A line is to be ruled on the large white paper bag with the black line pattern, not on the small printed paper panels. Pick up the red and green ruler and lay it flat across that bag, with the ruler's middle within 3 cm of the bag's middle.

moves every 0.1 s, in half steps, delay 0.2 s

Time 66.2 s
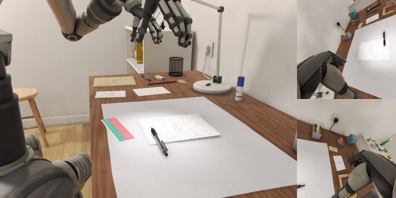C519 R503511370500600500585500447081t513490603i518589604m503589605r489590602l476588586e428476325 L493521473500600500415500553081t513510603i518411604m503411605r489410602l476412586e417515523

hold
Rm500499500
Ri498500500m500484499r500491501l500498501
Ri496500500m500463488r500464495l502480506
Ri496500500m501453468r502446473l505455497 L500500500
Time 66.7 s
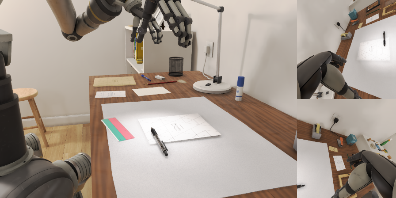C519 R503511370500600500585500447081t513490603i518589604m503589605r489590602l476588586e428476325 L493521473500600500415500553081t513510603i518411604m503411605r489410602l476412586e417515523

Ri497500500m502464463r502456456l506448473
Rm502483472l504466460
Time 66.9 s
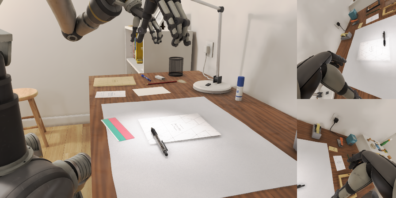C519 R503511370500600500585500447074t513490603i515589604m503563600r489567602l477576590e428476325 L493521473500600500415500553081t513510603i518411604m503411605r489410602l476412586e417515523

hold
Rm500498494l500500487
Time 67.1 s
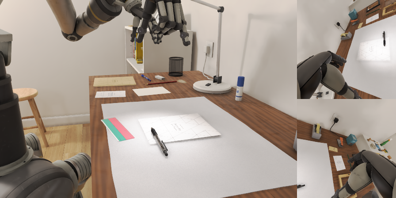C519 R503511370500600500585500447061t513490603i513589604m505537569r491533564l482532565e428476325 L493521473500600500415500553081t513510603i518411604m503411605r489410602l476412586e417515523

Rm500500496r500500495l500501495
R498504505500498500500t500503501i500497501
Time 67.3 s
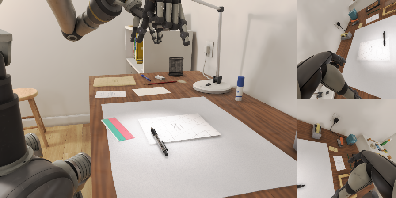C519 R503511370500600500585500447061t513489603i513589604m505536566r491533560l482532553e428476325 L493521473500600500415500553081t513510603i518411604m503411605r489410602l476412586e417515523

R491512512500494500500t500507501i500493501
R485524524500486500500t500509499i500490498
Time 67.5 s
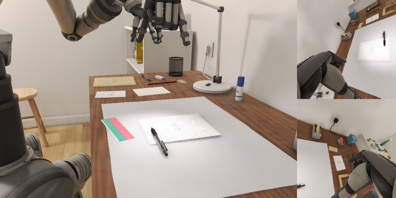C519 R503511370500600500585500447061t513489603i513589604m505536563r491533557l482533551e428476325 L493521473500600500415500553081t513510603i518411604m503411605r489410602l476412586e417515523

R479534535500480500500t500508498i500494498
R470544547502476499500t500505495i500495494
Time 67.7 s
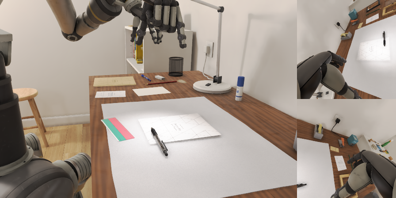C519 R502513372500600500587500450053t513494604i513583605m505537562r491533555l482533550e427477325 L493521473500600500415500553081t513510603i518411604m503411605r489410602l476412586e417515523

R463556558502470499500t500504494i500497495
R460566565502464499500t500505500i500495500
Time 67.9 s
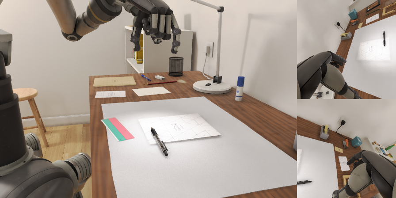C519 R499517376500600500590500457046t513500603i513579603m505537562r491533555l482533550e427478325 L493521473500600500415500553081t513510603i518411604m503411605r489410602l476412586e417515523

R458570568502462499500t500513499i500487498m500500498r500501498l501500499
R458572568502462499500t499500498i499500499m499500500r500501500l501500500
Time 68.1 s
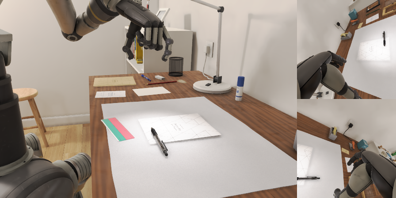C519 R495523383500600501595500468041t513502599i513576599m505537562r491533555l482533550e426482325 L493521473500600500415500553081t513510603i518411604m503411605r489410602l476412586e417515523

R457574570500462500500t500497497m500500501r500500501
R457576570503460501500t500494498m500500501r500500501l500500501
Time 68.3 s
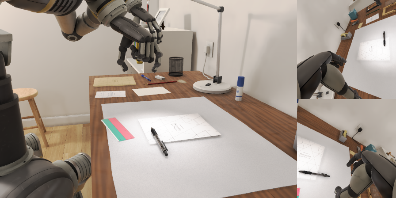C519 R491530390500600501598500482032t513509600i513569600m505537561r491534554l482533549e425486326 L493521473500600500415500553081t513510603i518411604m503411605r489410602l476412586e417515523

R460578567503460501500e490544519
R461580563502462499500
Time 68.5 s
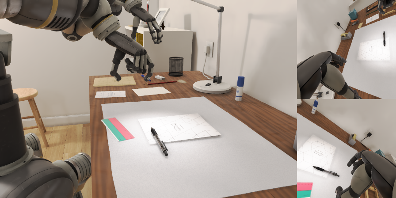C519 R486538398500600501600500496038t513505598i512574599m505537562r491534555l482533550e424490327 L493521473500600500415500553081t513510603i518411604m503411605r489410602l476412586e417515523

R462582560502462499500
R465582557502462499500
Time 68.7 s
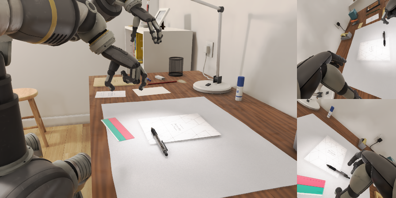C519 R482547405500600502599500511040t513504598i512575599m505537562r491534555l482533550e423494329 L493521473500600500415500553081t513510603i518411604m503411605r489410602l476412586e417515523

R469582551502464499500
R474578541501470502500
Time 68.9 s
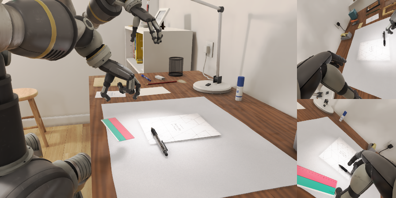C519 R478556411499600502597500525040t513503598i512575599m505537562r491534555l482533550e422499332 L493521473500600500415500553081t513510603i518411604m503411605r489410602l476412586e417515523

R483568529501476502500
R489552517500486500500
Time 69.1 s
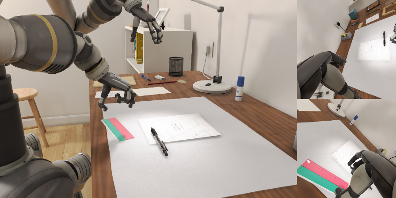C519 R475564416499600503593500537040t513503598i512575599m505537562r491534555l482533550e422502335 L493521473500600500415500553081t513510603i518411604m503411605r489410602l476412586e417515523

R494536508502494499500
R497522503
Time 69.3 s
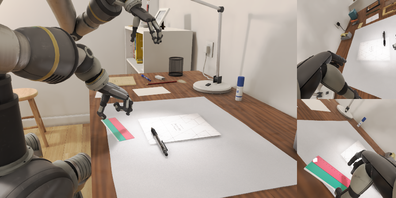C519 R473571419498600503590500544040t513503598i512575599m505537562r491534555l482533550e422504337 L493521473500600500415500553081t513510603i518411604m503411605r489410602l476412586e417515523

R500510500500500500500
hold
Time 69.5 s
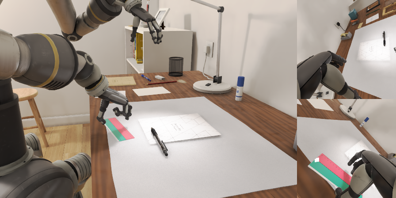C519 R473574420498600503589500546040t513503598i512575599m505537562r491534555l482533550e421506338 L493521473500600500415500553081t513510603i518411604m503411605r489410602l476412586e417515523

hold
hold
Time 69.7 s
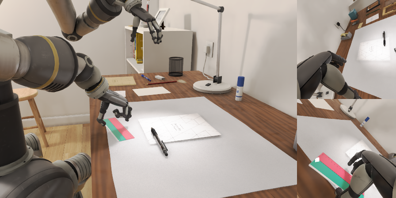C519 R473575420498600503589500546040t513503598i512575599m505537562r491534555l482533550e421507339 L493521473500600500415500553081t513510603i518411604m503411605r489410602l476412586e417515523

R498502501
R497506503
R497510503500502500500
R497510503
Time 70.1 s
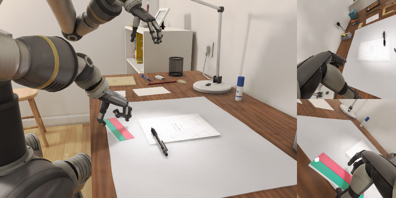C519 R472575420498600503589500545040t513503598i512575599m505537562r491534555l482533550e421507339 L493521473500600500415500553081t513510603i518411604m503411605r489410602l476412586e417515523

R499510503
R499510503
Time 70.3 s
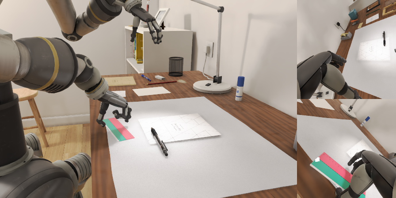C519 R472576420498600503589500545040t513503598i512575599m505537562r491534555l482533550e421508339 L493521473500600500415500553081t513510603i518411604m503411605r489410602l476412586e417515523

R500512500
R499512498
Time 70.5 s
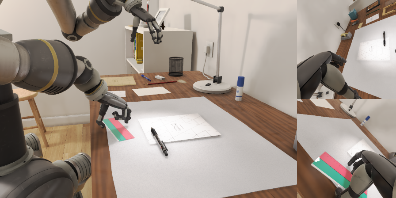C519 R472577420498600503589500545040t513503598i512575599m505537562r491534555l482533550e420509340 L493521473500600500415500553081t513510603i518411604m503411605r489410602l476412586e417515523

R500512500
R500512500
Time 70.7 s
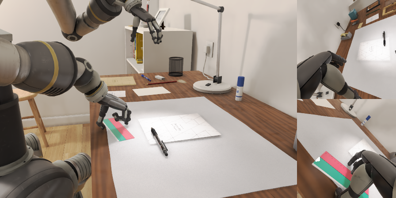C519 R472579421499600503589500545040t513503598i512575599m505537562r491534555l482533550e420509340 L493521473500600500415500553081t513510603i518411604m503411605r489410602l476412586e417515523

R500500500i501501500
hold
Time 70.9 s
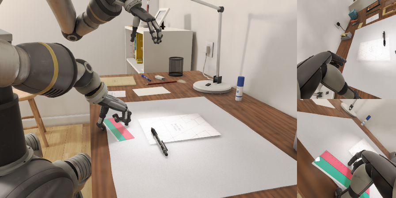C519 R472579421499600503589500545040t513503598i512575598m505537562r491534555l482533550e420509340 L493521473500600500415500553081t513510603i518411604m503411605r489410602l476412586e417515523

hold
hold
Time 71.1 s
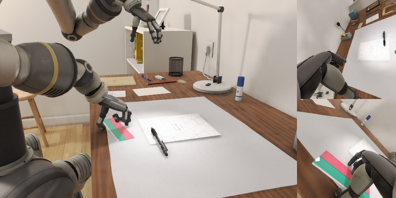C519 R472579421498600503589500545040t513503598i512575598m505537562r491534555l482533550e420509340 L493521473500600500415500553081t513510603i518411604m503411605r489410602l476412586e417515523

hold
hold
